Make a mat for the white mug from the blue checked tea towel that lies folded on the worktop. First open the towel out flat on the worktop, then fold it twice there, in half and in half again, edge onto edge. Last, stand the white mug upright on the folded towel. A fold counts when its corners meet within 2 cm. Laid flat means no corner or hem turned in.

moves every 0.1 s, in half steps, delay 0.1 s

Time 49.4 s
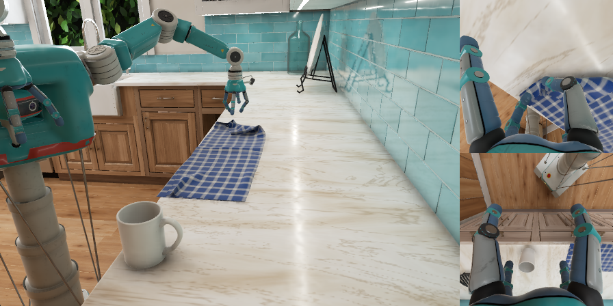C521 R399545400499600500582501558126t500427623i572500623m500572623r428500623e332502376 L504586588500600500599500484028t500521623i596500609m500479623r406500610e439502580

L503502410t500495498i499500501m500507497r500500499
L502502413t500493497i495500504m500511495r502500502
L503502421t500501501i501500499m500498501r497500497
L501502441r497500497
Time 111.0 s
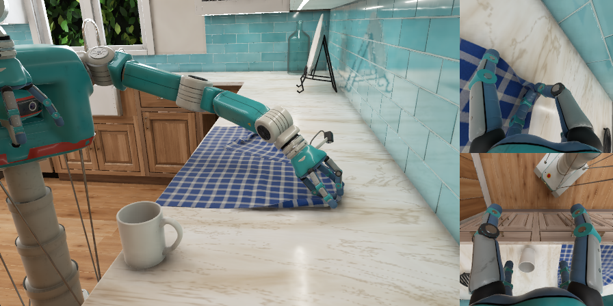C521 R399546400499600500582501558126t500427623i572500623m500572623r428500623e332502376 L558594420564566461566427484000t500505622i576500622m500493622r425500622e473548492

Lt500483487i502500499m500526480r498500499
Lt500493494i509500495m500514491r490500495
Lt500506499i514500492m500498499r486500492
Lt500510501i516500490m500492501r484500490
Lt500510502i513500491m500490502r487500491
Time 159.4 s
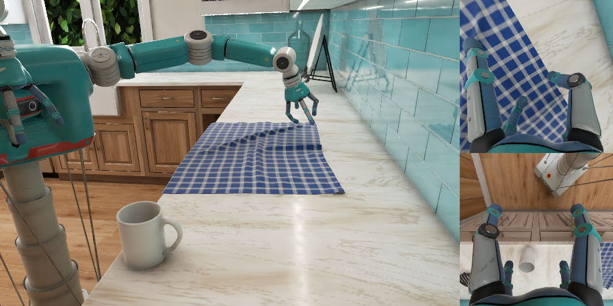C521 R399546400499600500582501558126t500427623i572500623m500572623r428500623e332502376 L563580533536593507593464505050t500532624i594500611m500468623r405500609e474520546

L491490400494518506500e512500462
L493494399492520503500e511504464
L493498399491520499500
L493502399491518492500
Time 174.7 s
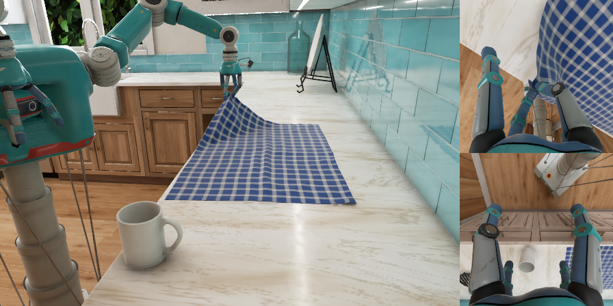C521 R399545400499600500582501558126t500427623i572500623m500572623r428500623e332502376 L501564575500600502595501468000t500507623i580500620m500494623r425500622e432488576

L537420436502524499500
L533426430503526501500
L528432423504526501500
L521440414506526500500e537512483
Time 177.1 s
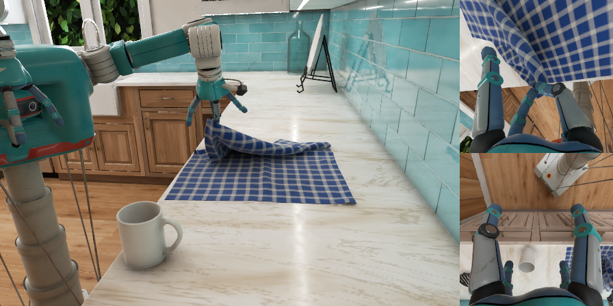C521 R399546400499600500582501558126t500427623i572500623m500572623r428500623e332502376 L488563469506592538523536410000t500507623i580500620m500495623r425500622e477511522

L450572441511520507500
L451572443511520509500
L454568446511518507500e490526415
L463556453508512506500e486514427
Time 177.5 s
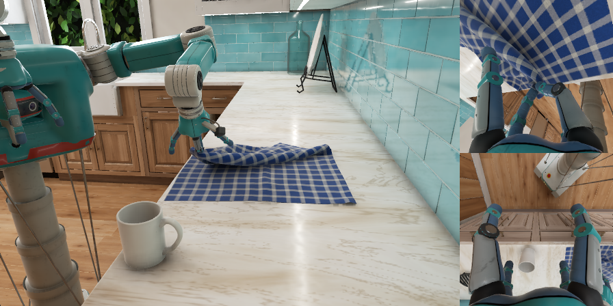C521 R399546400499600500582501558126t500427623i572500623m500572623r428500623e332502376 L477580456507588546506546411000t500507623i580500620m500495623r425500622e478516504

L470542462506510504500e488522445
L476538468503508503500e490530457
L483532474501506502500e490524465
L489516487
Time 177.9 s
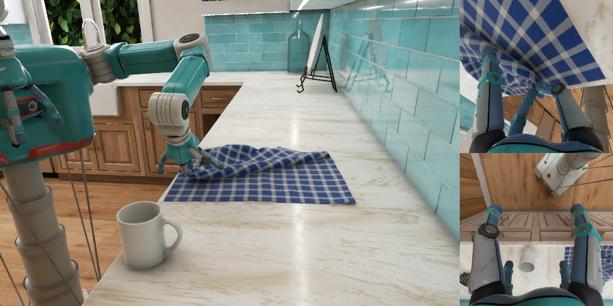C521 R399545400499600500582501558126t500427623i572500623m500572623r428500623e332502376 L471589448508586550499550413000t500507623i580500620m500495623r425500622e475521490

hold
hold
hold
hold
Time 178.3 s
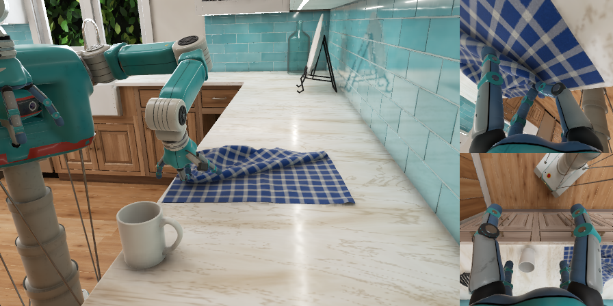C521 R399546400499600500582501558126t500427623i572500623m500572623r428500623e332502376 L470591446508587549498550413000t500507623i580500620m500495623r425500622e474522488

L499498498
L496502489
L491508480
L490512476
L491512474
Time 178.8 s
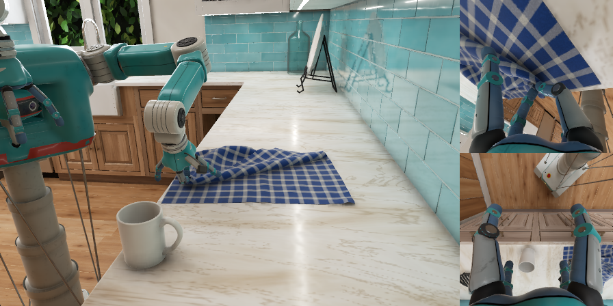C521 R399546400499600500582501558126t500427623i572500623m500572623r428500623e332502376 L470592443508587549498550413000t500507623i581500620m500495623r425500622e473524485

L492512475
L490510478
L494504487
hold
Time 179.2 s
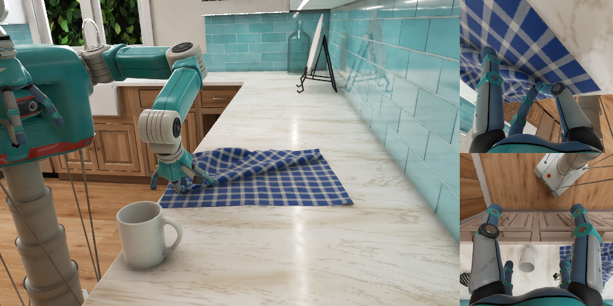C521 R399546400499600500582501558126t500427623i572500623m500572623r428500623e332502376 L468596438508587549498550413000t500507623i581500620m500495623r425500622e470526480

hold
hold
hold
Lt500479485i505500497m500528477r498500499
Lt500491492m500514489r492500496
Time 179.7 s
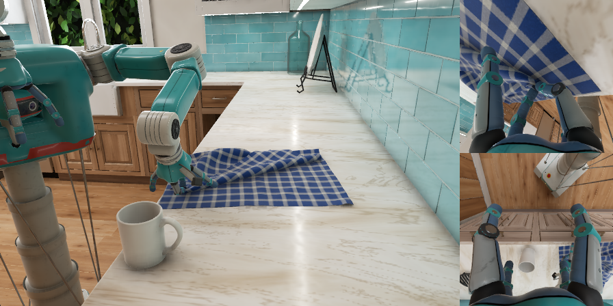C521 R399546400499600500582501558126t500427623i572500623m500572623r428500623e332502376 L468596437508587549498550413000t500507623i581500620m500495623r425500622e470527479

Lt500504498i510500493m500496498r485500492
Lt500509500i513500490m500489501r482500489
Lt500510502m500487502r486500490
Lt500507502i507500494
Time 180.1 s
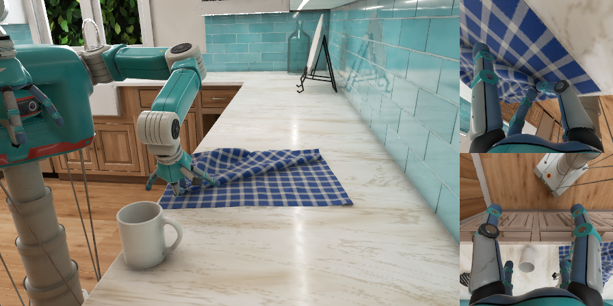C521 R399546400499600500582501558126t500427623i572500623m500572623r428500623e332502376 L468596437508587549498550413005t500511621i589500615m500492621r412500615e470527479

Lt500502501m500496501r496500497
hold
L499486496i501500499
L499462490498500501500
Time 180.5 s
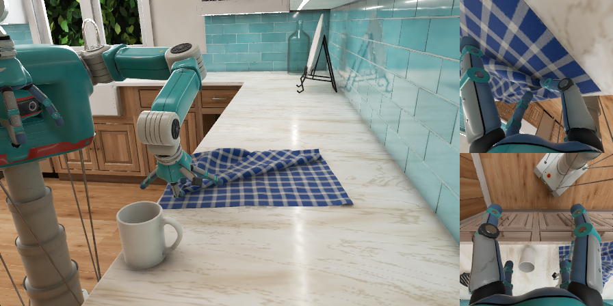C521 R399546400499600500582501558126t500427623i572500623m500572623r428500623e332502376 L468596437508587549498550413021t500517624i595500609m500483623r403500608e470527479

L502440495491496499500
L510428511482488498500
L517430526478482497500
L523440537477480495500
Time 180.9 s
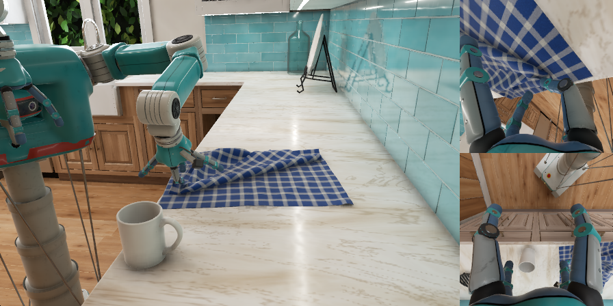C521 R399546400499600500582501558126t500427623i572500623m500572623r428500623e332502376 L469585437507590543502543410021t500517624i596500609m500483623r404500608e472520484

L528450543477478495500t500505500m500495500
L532460550477476495500
L536472557480474496500
L541484564482472498500
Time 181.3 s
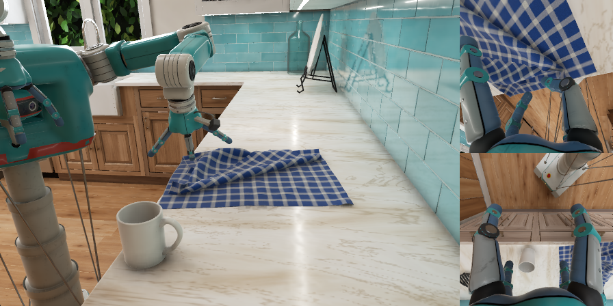C521 R399546400499600500582501558126t500427623i572500623m500572623r428500623e332502376 L475574445505596528519526405027t500520624i596500609m500480623r404500609e477513502

L547494569484472497500
L550498572484472497500
L551498574485470499500
L551498576485470499500
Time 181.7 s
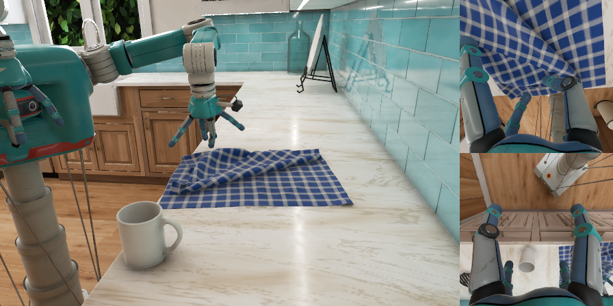C521 R399546400499600500582501558126t500427623i572500623m500572623r428500623e332502376 L485573460502599515540513409030t500522624i596500609m500478623r404500609e477511523

L548500572485472499500
L547500569487474500500
L541500558489478499500
L528498539492484501500
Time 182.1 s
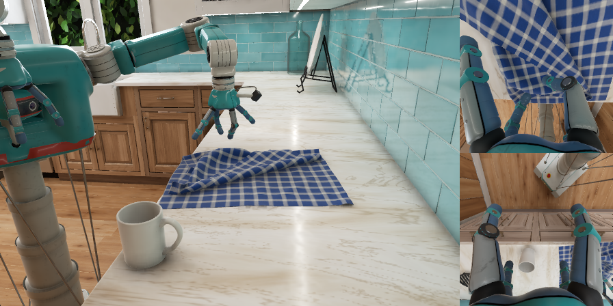C521 R399546400499600500582501558126t500427623i572500623m500572623r428500623e332502376 L496573475500600505559504419030t500522624i596500609m500478623r404500609e473509541

L514498523496490501500
hold
hold
hold
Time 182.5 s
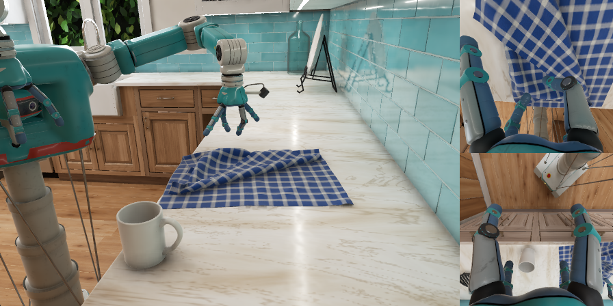C521 R399546400499600500582501558126t500427623i572500623m500572623r428500623e332502376 L500573481499600501565501424030t500522624i596500609m500478623r404500609e471509546

L513502513t500499500m500501500
L530508526499498498500
L550518540497496499500
L564524552498494501500
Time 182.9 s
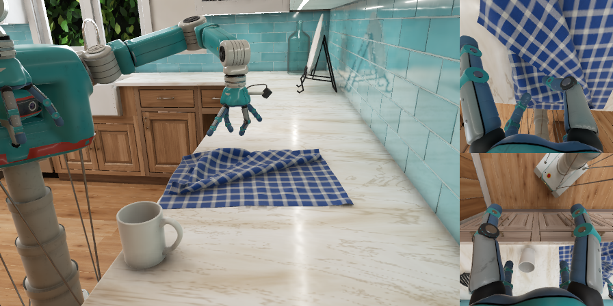C521 R399546400499600500582501558126t500427623i572500623m500572623r428500623e332502376 L504574483500600501566501425029t500521624i596500609m500479623r404500609e471509547

L571526558500494500500
L573526560500494500500
L571526558499494498500e506508492
L564522552499496498500
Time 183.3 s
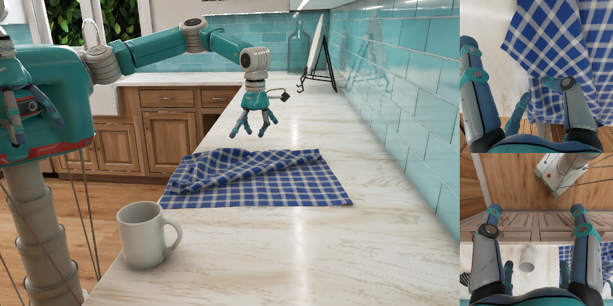C521 R399546400499600500582501558126t500427623i572500623m500572623r428500623e332502376 L519580495499600500569500428029t500521624i596500609m500479623r404500609e471511547

L547514539499496498500
L530510526
L513504513
hold
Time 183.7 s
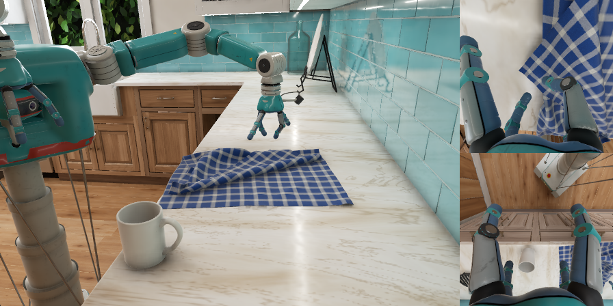C521 R399546400499600500582501558126t500427623i572500623m500572623r428500623e332502376 L530585504500600499571500430029t500521624i596500609m500479623r404500609e473513545

L498496501
hold
hold
hold
L506516506500498500500
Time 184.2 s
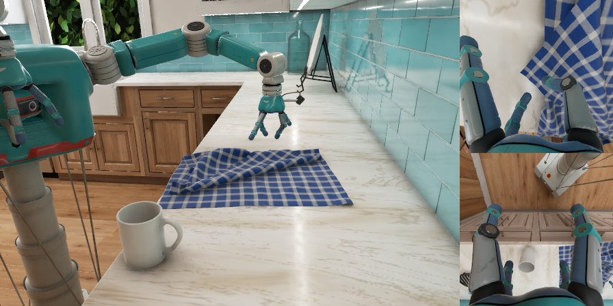C521 R399546400499600500582501558126t500427623i572500623m500572623r428500623e332502376 L531585505500600500571500430029t500521624i596500609m500479623r404500609e473513545

L515536512500494500500
L517546513500492500500
L515544514500494500500
L510534509
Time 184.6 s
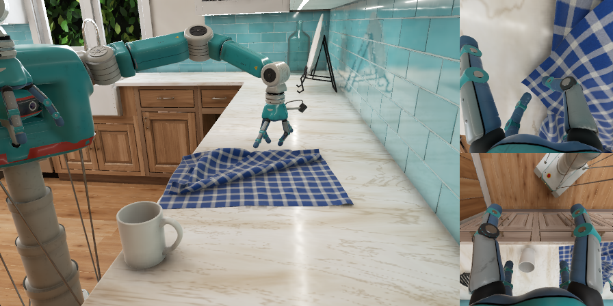C521 R399546400499600500582501558126t500427623i572500623m500572623r428500623e332502376 L534593507500600500574500433029t500521624i596500609m500479623r404500609e474516543

L504524505500498500500
L501518502
L499516503
L498508501
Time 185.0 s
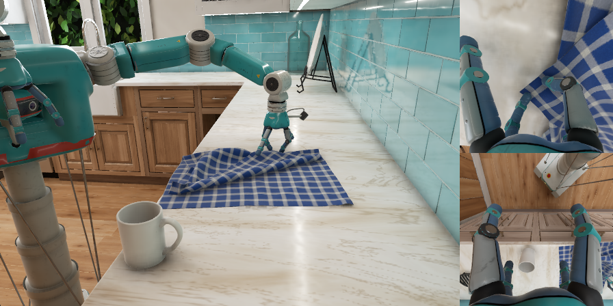C521 R399546400499600500582501558126t500427623i572500623m500572623r428500623e332502376 L535599507500600500575500434028t500521624i596500609m500479623r404500609e476520540

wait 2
Lt500501500
L499502503t500496500m500504500
Lt500495500m500505500
hold
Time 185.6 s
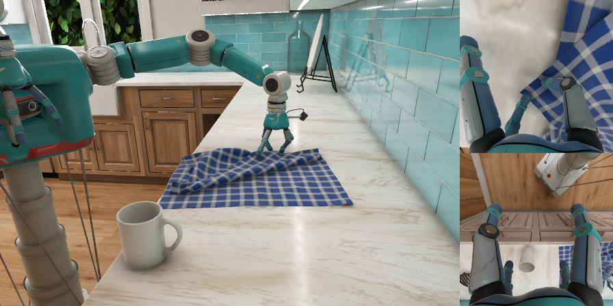C521 R399546400499600500582501558126t500427623i572500623m500572623r428500623e332502376 L535599507500600500575500434024t500518623i596500609m500481623r404500609e476520540

Lt500495500m500505500
Lt500496500m500504500
Lt500496500m500504500
Lt500496500m500504500
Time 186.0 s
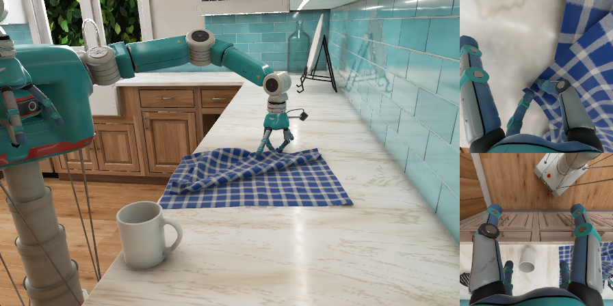C521 R399546400499600500582501558126t500427623i572500623m500572623r428500623e332502376 L535599507500600500575500434012t500512623i596500609m500487623r404500609e476520540

Lt500496500m500504500
L498500501t500496501m500504501
Lt500496501m500504501
Lt500496500m500504500
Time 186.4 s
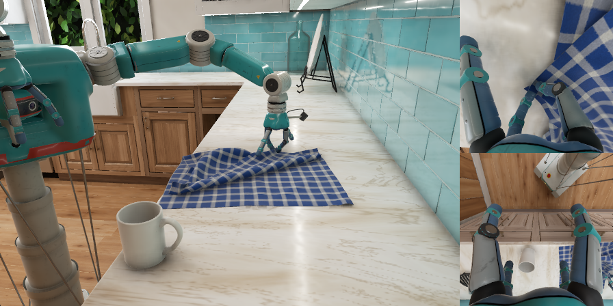C521 R399546400499600500582501558126t500427623i572500623m500572623r428500623e332502376 L535599507500600500575500434002t500507623i596500609m500491623r404500609e476520540

Lt500495500m500505500
Lm500507501
Lt500490494i498500501m500514492r501500501
Lt500479486i495500504m500528480r503500503
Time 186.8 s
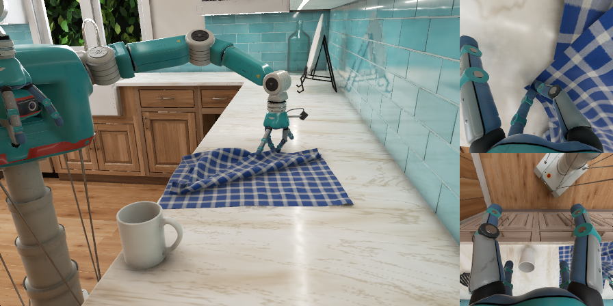C521 R399545400499600500582500558126t500427623i572500623m500572623r428500623e332502376 L535599507500600500575500434000t500506625i596500609m500492625r404500609e476520540

Lt500472479i495500504m500535468r506500505
Li495500504m500535470r507500505
Li495500504r506500504
Lt500474481i494500504r505500504
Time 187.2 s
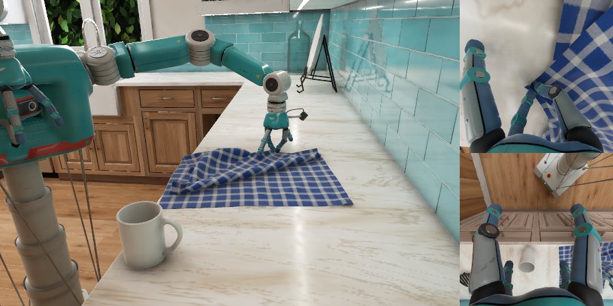C521 R399545400499600500582500558126t500427623i572500623m500572623r428500623e332502376 L535599507500600500575500434000t500505624i590500613m500494624r410500614e476520540

Li494500504r506500504
Li494500504
Li494500503r505500503
Li494500503r505500503
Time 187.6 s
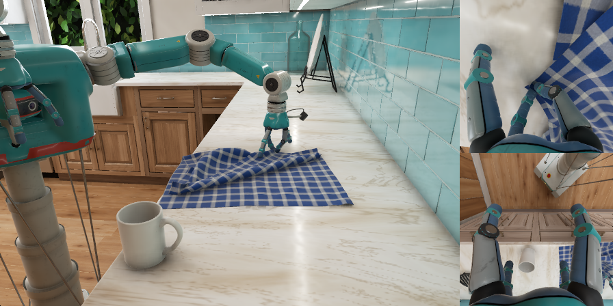C521 R399545400499600500582500558126t500427623i572500623m500572623r428500623e332502376 L535599507500600500575500434000t500504624i584500618m500493624r417500618e476520540

L499494503i494500503r505500503
L498478501i495500502
L498460494i496500502r502500501
L493446486
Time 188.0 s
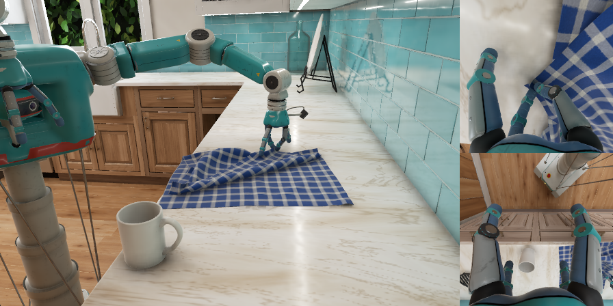C521 R399546400499600500582501558126t500427623i572500623m500572623r428500623e332502376 L535596507500600500575500434000t500504624i577500621m500493624r421500621e475519541

L490446478
L493454479r501500500
L492468484
L496484493r501500500
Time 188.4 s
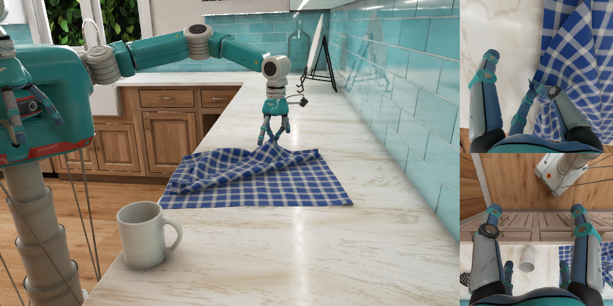C521 R399546400499600500582501558126t500427623i572500623m500572623r428500623e332502376 L533586503500600500575500434000t500504624i575500622m500493624r422500621e474516542

Lr502500501
hold
hold
hold
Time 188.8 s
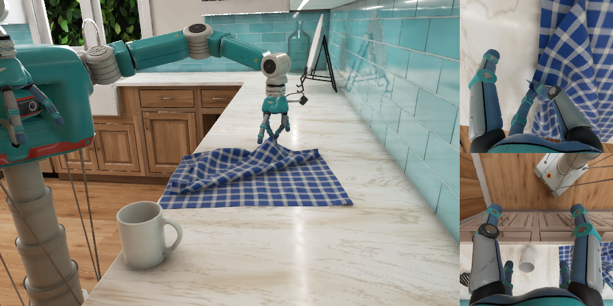C521 R399546400499600500582501558126t500427623i572500623m500572623r428500623e332502376 L533585502500600500575500434000t500504624i575500622m500493624r424500622e474515542

hold
hold
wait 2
L494486477500498500500
L490472451
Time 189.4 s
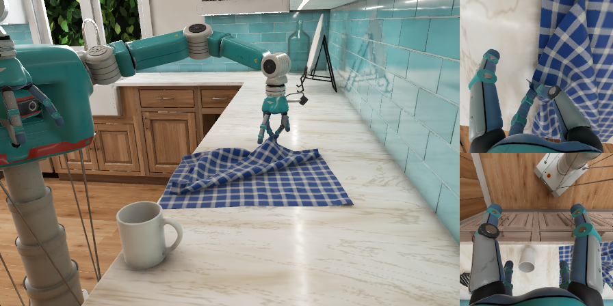C521 R399546400499600500582501558126t500427623i572500623m500572623r428500623e332502376 L533585502500600500575500434000t500504624i575500622m500493624r425500622e474515541

L485462425500496500500
L482458409501494497500e511490452
L487462401499494498500e512490437
L494470396499494496500e513498426
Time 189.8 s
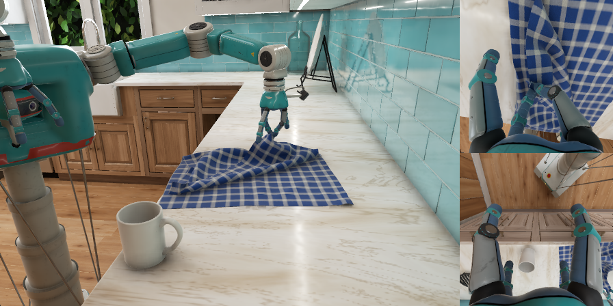C521 R399546400499600500582501558126t500427623i572500623m500572623r428500623e332502376 L530577484501600500577499437000t500504624i575500622m500494624r425500622e476514534

L502484394498492494500e512510418
L510496393496492493500
L517508395493494492500
L525516401492494490500
